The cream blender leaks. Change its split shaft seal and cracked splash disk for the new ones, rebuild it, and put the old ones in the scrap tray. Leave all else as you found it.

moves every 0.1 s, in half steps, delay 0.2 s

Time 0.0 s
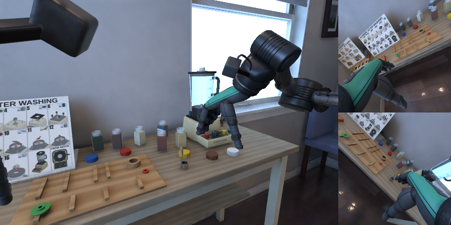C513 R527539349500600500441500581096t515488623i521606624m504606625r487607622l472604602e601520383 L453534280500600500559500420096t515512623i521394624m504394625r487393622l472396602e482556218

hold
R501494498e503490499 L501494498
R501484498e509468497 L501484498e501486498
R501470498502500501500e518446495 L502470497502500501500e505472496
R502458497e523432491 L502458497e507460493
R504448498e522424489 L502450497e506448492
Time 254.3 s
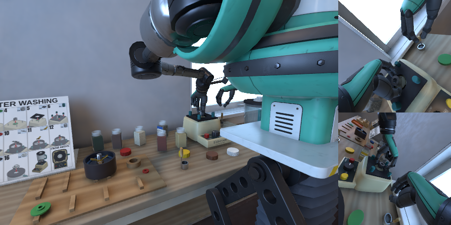C513 R573546486474596502404474506010t515535624i521559625m504560625r488560622l473562609e633452429 L539553466499600500495500400040t515481625i524425626m506426625r490460566l479461559e477490382

L500500500499562497500
L497500501501562498500
L500500500500562500500
L500500500498562499500
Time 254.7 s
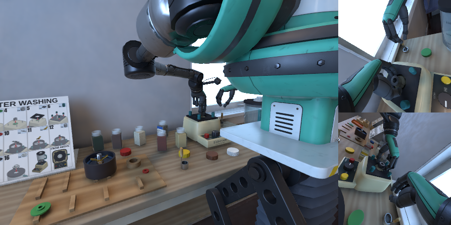C513 R573546486474596502404474506010t515535624i521559625m504560625r488560622l473562609e633452429 L539553465500600499453499412040t515481625i524425626m506426625r490460566l479461559e474490380

L502500501498564499500
L500500500501562498500
L502500501501562498500
L500500500500556500500
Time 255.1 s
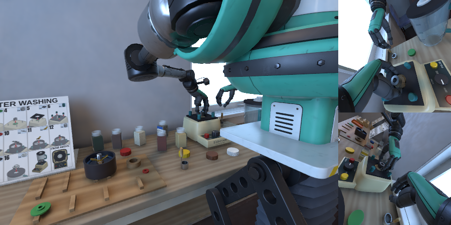C513 R573546486474596502404474506010t515535624i521559625m504560625r488560622l473562609e633452429 L539553466500600499420499440040t515481625i524425626m506426625r490460566l479461559e479493382

L503500499500544500500
L503500499500530500500
hold
hold
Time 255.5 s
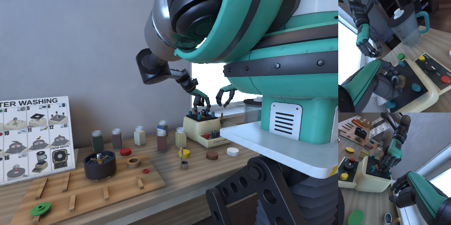C513 R573546486474596502404474506010t515535624i521559625m504560625r488560622l473562609e633452429 L539553466500600499404500471040t515481625i524425626m506426625r490460566l479461559e488494385

L497498501502500501500
hold
hold
Lt500494500i500506500m500505500
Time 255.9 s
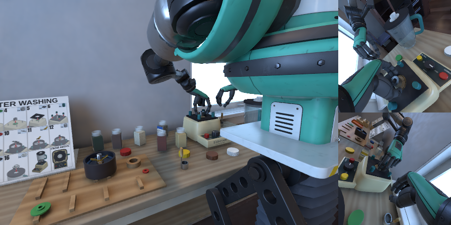C513 R573546486474596502404474506010t515535624i521559625m504560625r488560622l473562609e633452429 L539553466500600500403500474040t515481625i524425626m506426625r490460566l479461559e488494385

hold
Lt500494500i500507500m500505500
Lt500495500i500507500m500505500
Lt500500499i500507500m500505500
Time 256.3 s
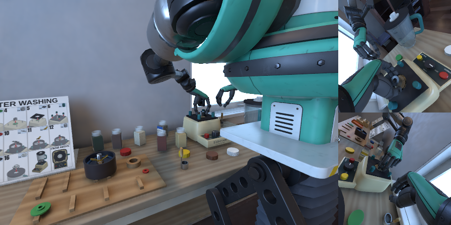C513 R573546486474596502404474506010t515535624i521559625m504560625r488560622l473562609e633452429 L539553466500600500403500474030t515476625i524431626m506430625r490460566l479461559e488494385

Li500502499m500505500
L500500500500496500500t500498499i499504499m501500500
L498500499500490500500t501488498i499506498m500502499r500500499l500500499
L498498499500478500500t502480495i499510497m500506497r500500497l500500497e471494492
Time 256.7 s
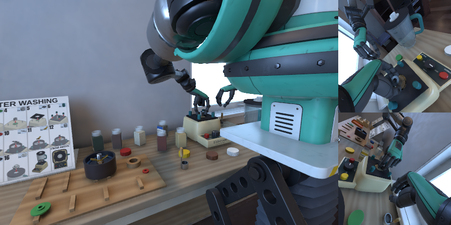C513 R573546486474596502404474506010t515535624i521559625m504560625r488560622l473562609e633452429 L539553466500600500403500474026t515476624i524435626m506435626r490460566l479461559e488494385

L498498499500466500500t502478494i498512497m499509496
L498498499500456500500t503483495i498510497m499507497r500500497l501500497
L501498498500450500500t503484496r500500497
L500498500500448500500t504483496i498511497r500500497l500499498
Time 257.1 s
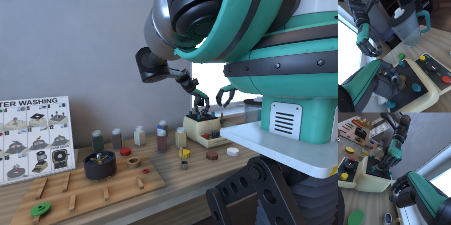C513 R573546486474596502404474506010t515535624i521559625m504560625r488560622l473562609e633452429 L538553466500600499410499457022t514473624i524436626m506435625r490460563l479461557e481493383

L500496500500448500500t504484496r500500497l500500498
L500496500500446500500i498510497l500500498
L500496500500446500500i498511497r500499497l500499498
L500496500500446500500t503481494i498512496m500507497l500499498e492478502
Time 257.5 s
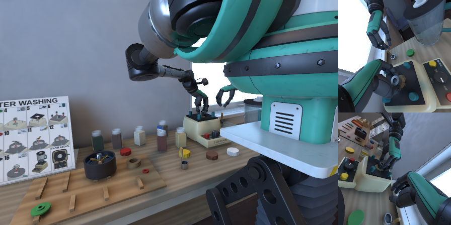C513 R573546486474596502404474506010t515535624i521559625m504560625r488560622l473562609e633452429 L539553466500600499430499428022t514473624i524436626m506435625r490460559l479460554e475490381

L501496498500448500500t503482495m500507498
L501496498500448500500t503484496i498511497m500506498r499499499l500499499
L501496498500446500500t503481494i498512496m500507497
L501496498500446500500t504479494i498513496m500508497r499499499
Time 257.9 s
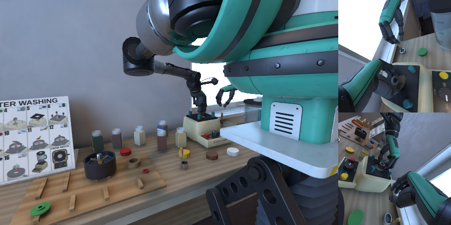C513 R573546486474596502404474506010t515535624i521559625m504560625r488560622l473562609e633452429 L539553466500600499461499408022t514473624i524436626m506435625r490459557l479459552e475488381

L501496498500446500500t504477492i497514495m500509496r500499499
L501496498500448500500e525500513
L501496498500448500500e531498514
L500496500501448503500t504478493e536500515
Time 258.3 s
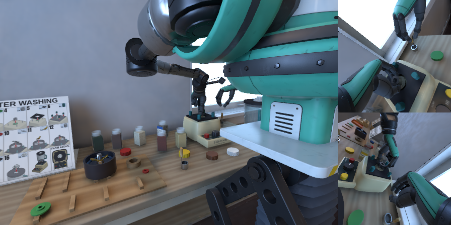C513 R573546486474596502404474506010t515535624i521559625m504560625r488560622l473562609e633452429 L539553466501600499497499400022t514472624i524436626m506436625r490458556l478458551e478489383

L501496498499446502500e540504516
L501496498499446502500e542504517
L501496498500448500500e546504515
L501496498502448501500e548512511
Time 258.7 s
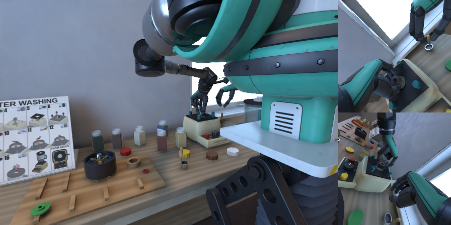C513 R573546486474596502404474506010t515535624i521559625m504560625r488560622l473562609e633452429 L539553466500600499534499406022t514472624i524436626m506436625r490457556l478458551e486489386

L501494498500448500500e553522507
L501496498499448502500
L500496500499450502500
L500496500499458502500
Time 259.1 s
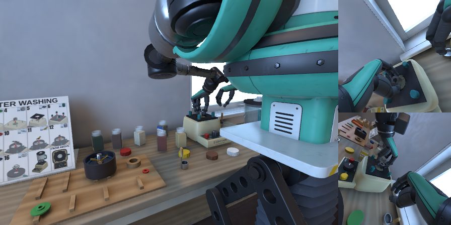C513 R573546486474596502404474506010t515535624i521559625m504560625r488560622l473562609e633452429 L539553466501600500565499424022t514473624i524436626m506436625r490457556l478458551e496493387

L501494498500470500500
L501494498500484500500
hold
hold
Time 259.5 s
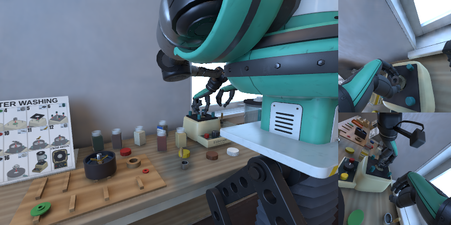C513 R573546486474596502404474506010t515535624i521559625m504560625r488560622l473562609e633452429 L539552466500600499583499445022t514472624i524436626m506436625r490457556l478458551e503493388

hold
Lt505477493
hold
hold
L501498498
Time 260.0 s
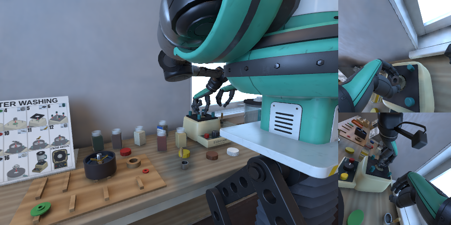C513 R573546486474596502404474506010t515535624i521559625m504560625r488560622l473562609e633452429 L539552466500600499583499445022t514472624i524436626m506436625r490457556l478458551e503493388

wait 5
L501498498
hold
Lt503484496i499511497m500506498
Lt501495499i500503499m500502499
Lt500501500i500499500m500499500
Lt500501500i499499500m500499500
Lt500502500i499499500m500499500
Lt500502500i499498500m500498500
Lt500505500i500493500m500494500r500501502l500501501
Lt501508500i500490499m500488500r500501504l501502503
Li500493499m501492500l501502506
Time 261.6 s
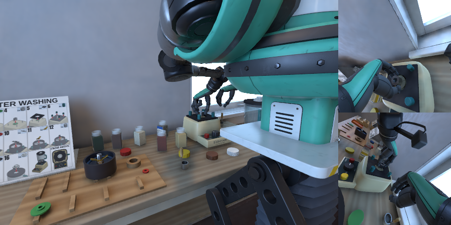C513 R573546486474596502404474506010t515535624i521559625m504560625r488560622l473562609e633452429 L539552466500600499583499445029t514475624i524431626m506432625r490458556l478458551e504493388

Lm501497500r500501506
hold
Lr500501505l500500502
Lr500500502l500500502
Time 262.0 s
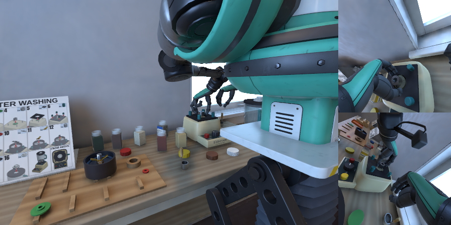C513 R573546486474596502404474506010t515535624i521559625m504560625r488560622l473562609e633452429 L539552466500600499583499445044t515482624i524423625m506423625r490459562l479461557e504493388

L499498502500504500500i500501500r500500502
L499498502500512500500
L500498500500522500500
L498500499500530500500
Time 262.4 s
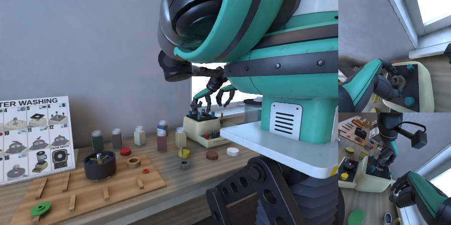C513 R573546486474596502404474506010t515535624i521559625m504560625r488560622l473562609e633452429 L539552466500600499582499443044t515483624i524424625m507424625r490460566l479461559e502493388

L498500499500534500500
L498500499500536500500
L498500499500538500500
L497500501501538498500
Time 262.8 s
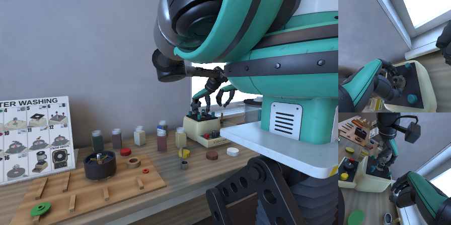C513 R573546486474596502404474506010t515535624i521559625m504560625r488560622l473562609e633452429 L539552466500600499566500425044t515483624i524424625m507424625r490460566l479461559e495493387

L498502499501536498500
L498502499500532500500e467492492
L498500499500524500500
L500498500500516500500
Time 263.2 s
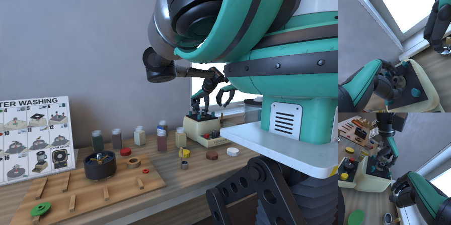C513 R573546486474596502404474506010t515535624i521559625m504560625r488560622l473562609e633452429 L539553466500600500548500412044t515483624i524424625m507424625r490460566l479461559e488493385

hold
hold
hold
Lt500501500i500498501m500501500
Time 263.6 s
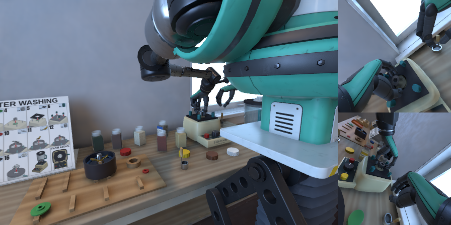C513 R573546486474596502404474506010t515535624i521559625m504560625r488560622l473562609e633452429 L539553466500600500539500408044t515483624i524424625m507424625r490460566l479461559e486492385

Lt500508501i498490502m499511495
Lt500518501i495480501m498528476
Lt500524499i493476498m499528461
Lt500521497i494482496m503519460
Lm502508476
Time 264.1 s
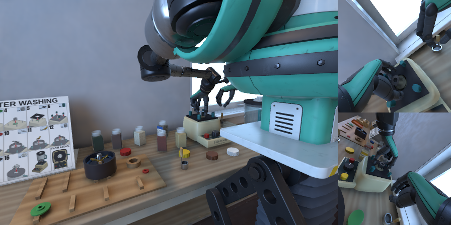C513 R573546486474596502404474506010t515535624i521559625m504560625r488560622l473562609e633452429 L538553466499600499539500408060t515500625i519403626m504448603r490460566l479461559e486492385

Lt500505499m500502492
Lm500501495
hold
L497500501m500500497
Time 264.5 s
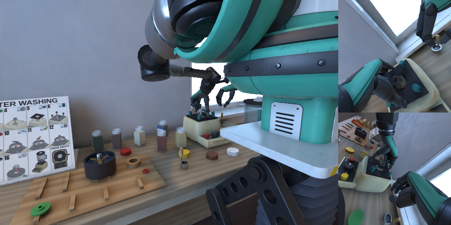C513 R574546486474596502404474506010t515535624i521559625m504560625r488560622l473562609e633452429 L539553466500600500539500408070t515512623i516398625m506457577r490460566l479461559e486492385

Li499500500
Lt500494501i499505500
L501500498t500489501i500511500
Lt500488501i500511500
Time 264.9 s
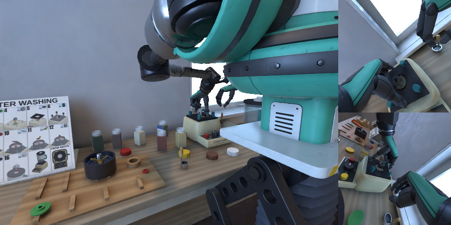C513 R573546486474596502404474506010t515535624i521559625m504560625r488560622l473562609e633452429 L538553466500600500539500408067t515510624i515401626m506457574r490460566l479461559e486492385

Lt500487500i500511500
L500500500t500488500i500512500
Lt500488500i500511500
Lt500488500i500511500
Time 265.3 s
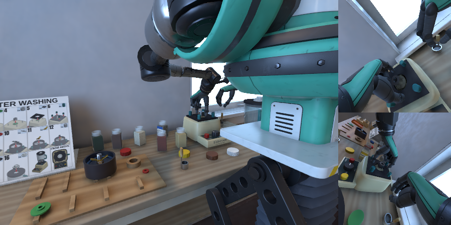C513 R573546486474596502404474506010t515535624i521559625m504560625r488560622l473562609e633452429 L539553466500600500539500408042t515494624i515417626m506457574r490460566l479461559e486492385

Lt500489500i500505500
Lt500491500i500505500
Lt500497500i500507499m500500499r500500499
Lt500501500i500503500m500499500r500500499
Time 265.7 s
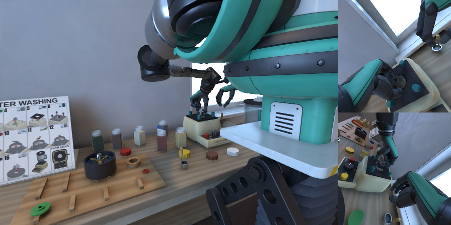C513 R573546486474596502404474506010t515535624i521559625m504560625r488560622l473562609e633452429 L539553466500600500539500408022t515479624i515427626m506457574r490460566l479461559e486493385

Lt500499500i500502500r499500500
Lt501490498i501509498m500500499r500500499l500500499
L500500500t500498500i500499500m500500501r500500501l500500501
Lm500500501
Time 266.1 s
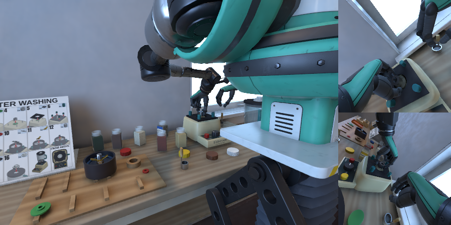C513 R573546486474596502404474506010t515535624i521559625m504560625r488560622l473562609e633452429 L539553466500600500539500408018t515477624i515432625m506456574r490460566l479461559e486493385

L503502499m500500501r500500501
hold
L501502498
L501502498
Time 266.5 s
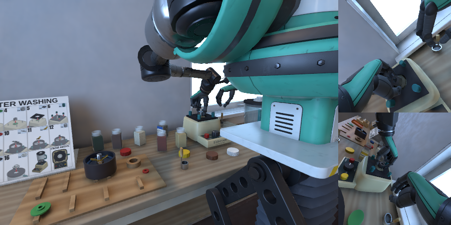C513 R573546486474596502404474506010t515535624i521559625m504560625r488560622l473562609e633452429 L539553466500600500539500408020t515478624i515429625m506456575r490460566l479461560e486493385

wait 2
Lt500499500i500501500
Lt500494500i500505500
hold
Lt500495500i500505500
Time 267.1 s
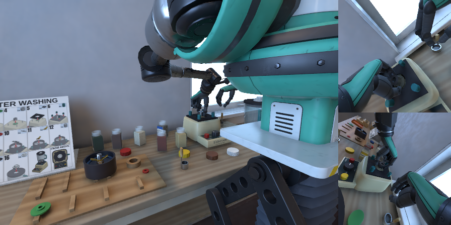C513 R573546486474596502404474506010t515535624i521559625m504560625r488560622l473562609e633452429 L539554466500600500539500408019t515477624i515429625m506456574r490460566l479461560e486493385

Lt500499500i500502500
Lt500495498i500506498m500500499r500500499l500500499
Lt501490497i501510497m500500497r500500497l500500497
Li501511497l501500497
Lm500500497r500500497
Lm500500497r500500497l501499498
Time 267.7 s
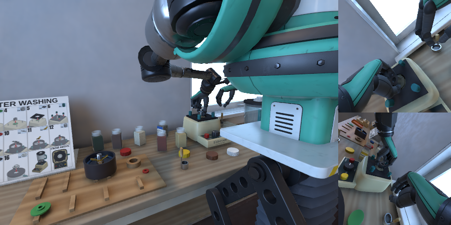C513 R573546486474596502404474506010t515535624i521559625m504560625r488560622l473562609e633452429 L539554466500600499539500408013t515473624i515433625m506456572r490460564l479461557e486493385

Lm500500497r500500497l500500498
Lm500500497r500500497l500500498
Lm500500497r500500497l500500498
hold
Lm500500497r500499497l500499498
